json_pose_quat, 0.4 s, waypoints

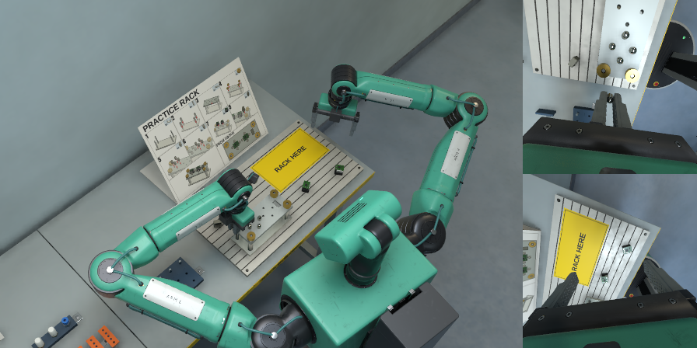R 513 -326 194, 0 0 -100, -76 -65 -1, 110. L 418 109 138, -1 1 -100, -98 -17 1, 11. Base. Camera -268 593 1616, 44 -36 -82, -59 -81 4
{"right": {"position": [0.513, -0.326, 0.194], "rotation": [0.003, -0.907, 0.421, -0.001], "gripper": 0.110}, "left": {"position": [0.418, 0.109, 0.138], "rotation": [0.000, 0.766, -0.642, -0.006], "gripper": 0.011}, "base": [0.000, 0.000, 0.000]}

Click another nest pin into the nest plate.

{"right": {"position": [0.513, -0.327, 0.193]}, "left": {"position": [0.428, 0.008, 0.133], "rotation": [0.002, 0.766, -0.642, -0.002], "gripper": 0.000}, "base": [0.000, 0.000, -0.001]}
